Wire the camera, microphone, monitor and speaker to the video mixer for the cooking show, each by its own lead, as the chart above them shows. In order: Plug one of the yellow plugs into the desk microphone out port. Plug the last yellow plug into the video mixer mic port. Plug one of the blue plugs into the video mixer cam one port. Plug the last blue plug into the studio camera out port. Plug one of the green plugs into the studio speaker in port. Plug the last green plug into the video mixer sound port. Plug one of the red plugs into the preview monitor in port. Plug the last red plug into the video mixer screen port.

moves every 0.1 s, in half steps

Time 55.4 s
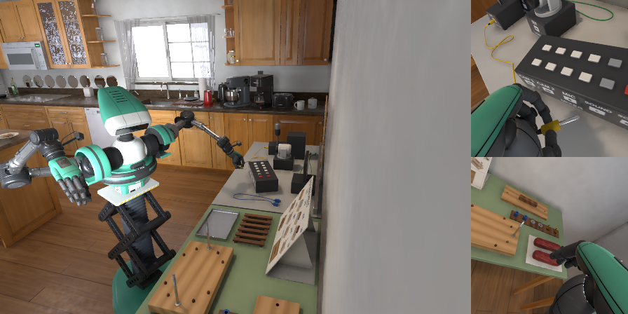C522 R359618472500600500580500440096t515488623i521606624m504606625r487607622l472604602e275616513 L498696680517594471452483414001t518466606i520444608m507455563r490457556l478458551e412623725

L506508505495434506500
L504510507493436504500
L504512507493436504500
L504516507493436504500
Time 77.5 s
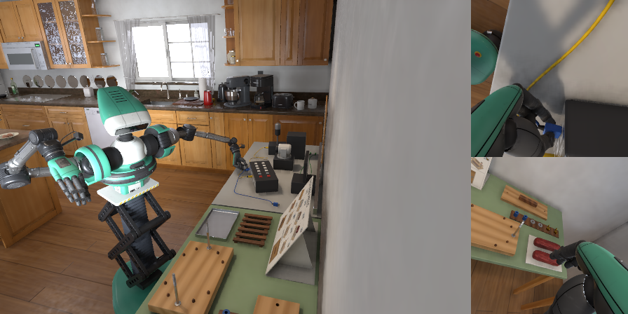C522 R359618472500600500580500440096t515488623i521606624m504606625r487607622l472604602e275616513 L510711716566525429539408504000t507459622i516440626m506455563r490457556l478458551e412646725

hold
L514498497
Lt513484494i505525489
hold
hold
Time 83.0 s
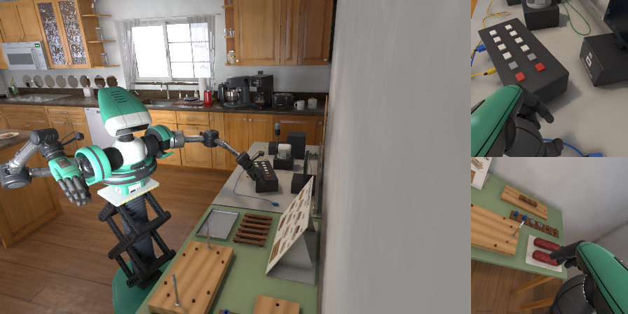C522 R359618472500600500580500440096t515488623i521606624m504606625r487607622l472604602e275616513 L532696625548584475480483403013t515473624i515433625m507457574r490460566l479460559e454643683

L543568411527534462500
L531576433520528467500
L516576463511518480500e500530459
L507566490e498520479
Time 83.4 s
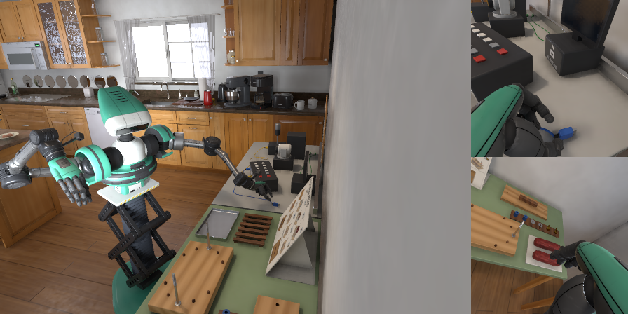C522 R360618472500600500580500440096t515488623i521606624m504606625r487607622l472604602e275616513 L538710613559577476463500407013t515473624i515433625m507457574r490460566l479460559e456650669

L502538504
L499518507
hold
hold
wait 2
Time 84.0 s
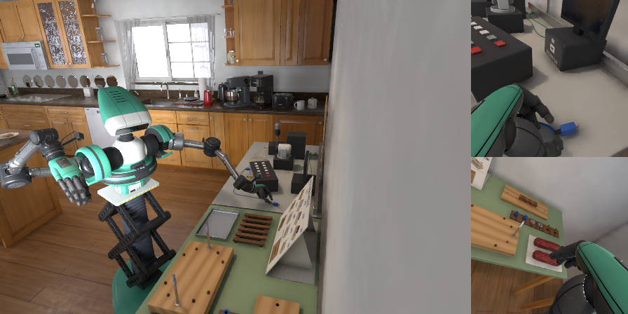C522 R359618472500600500580500440096t515488623i521606624m504606625r487607622l472604602e275616513 L538714613559577476462500407013t515473624i515433625m507457574r490460566l479460559e456652668

L513494498
L524492495500500497500
L528504494
L524520495
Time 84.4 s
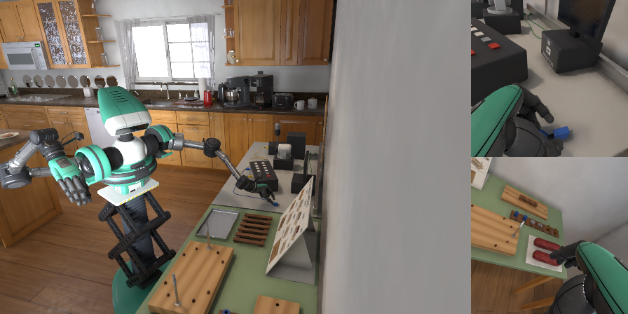C522 R359618472500600500580500440096t515488623i521606624m504606625r487607622l472604602e275616513 L542714613560577476462500407013t515473624i515433625m507457574r490460566l479460559e456652665

L514526500
L503524500
L499514501
hold
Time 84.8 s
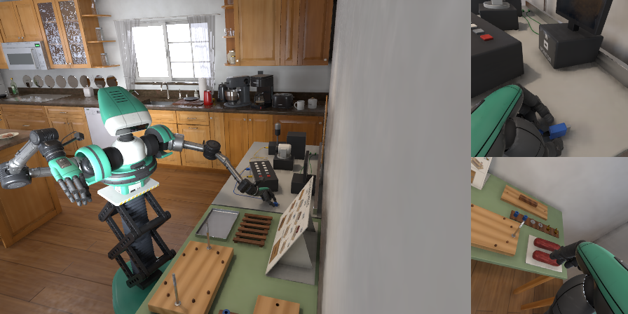C522 R360618472500600500580500440096t515488623i521606624m504606625r487607622l472604602e275616513 L544718612560577476462500407013t515473624i515433625m507457574r490460566l479460559e456654663

L500500500
Lt500498500i500503500
Lt500496500i500505500
Lt500496500i500505500
Lt500496500i500505500
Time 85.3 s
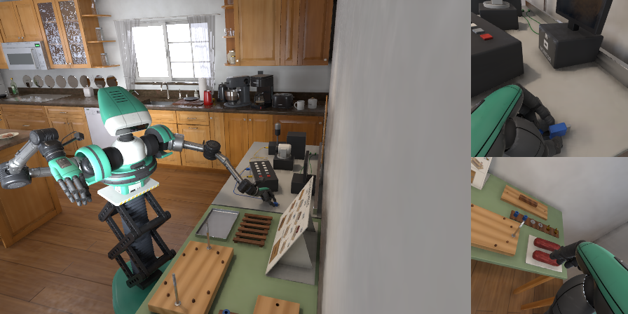C522 R359618472500600500580500440096t515488623i521606624m504606625r487607622l472604602e275616513 L544719612560576476462500407008t515470624i515437626m507457574r490460566l479460559e456655663

Lt500496500i500505500
Lt500496500i501506500
Lt500496500i501506500
Lt500499500i500502499
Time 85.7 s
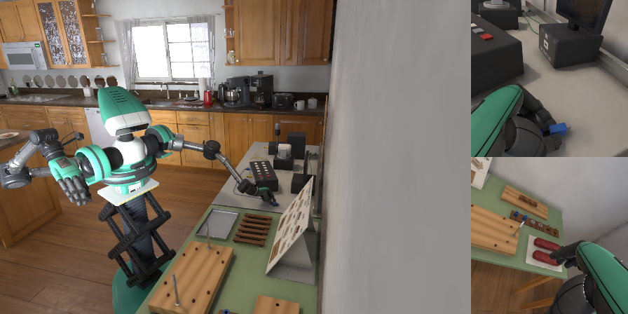C522 R359618472500600500580500440096t515488623i521606624m504606625r487607622l472604602e275616513 L544719612560576476462500407002t515466625i516442626m507457574r490460566l479460559e456655663

Lt501491497i502510496m500500499r500500499l500500499
Lt502482493i503518492m500500497r500500497l500500497
Lt502476490i504523490
Li504522490m500500497r500500497l501500498
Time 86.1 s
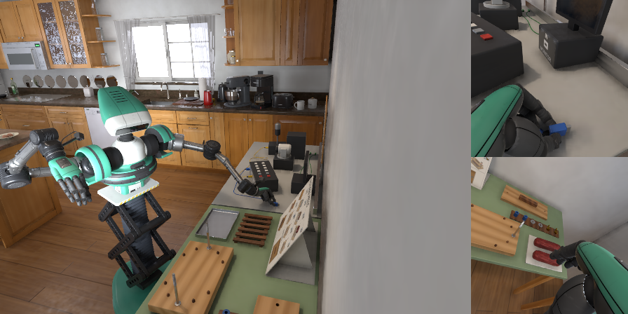C522 R359618472500600500580500440096t515488623i521606624m504606625r487607622l472604602e275616513 L544719612560576476462500407000t515465624i516444625m507456571r490460563l479460557e456655663

Li504523490m500500497r500500497l501499498
L500494500t503478491m500500497l501499498
L499488501m500500497r500500497l500500498
L499480501t505479492i503524489m500500497l500500498
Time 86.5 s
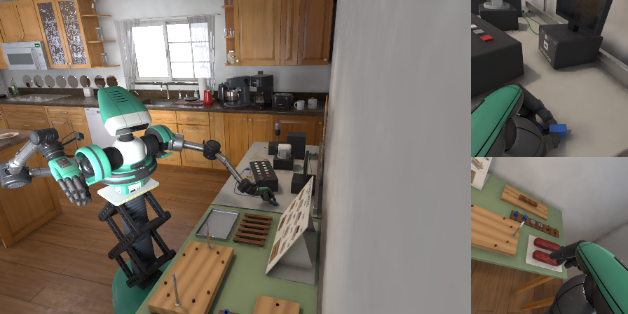C522 R359618472500600500580500440096t515488623i521606624m504606625r487607622l472604602e275616513 L544718612560577476462500407000t514464623i518443626m507456568r490460560l479460554e456654663

L500472500m500500497r500499497l500500498
L501460501
L501456501t504478491i504523489m500499498l500499498
L500470503m500499498r499499499
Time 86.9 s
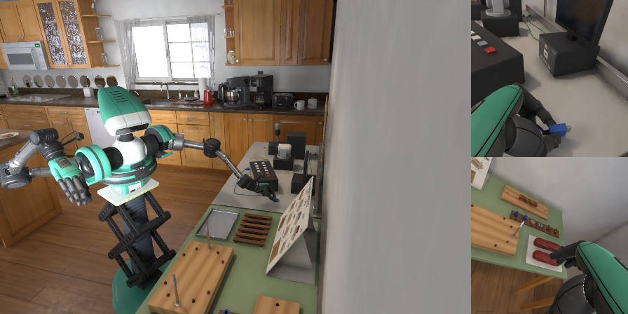C522 R359618472500600500580500440096t515488623i521606624m504606625r487607622l472604602e275616513 L544710613560576476462500407000t515464624i516444625m507456565r490459558l479459552e456652665

L500488500
hold
Lt504478491r500499499
hold
L499494501
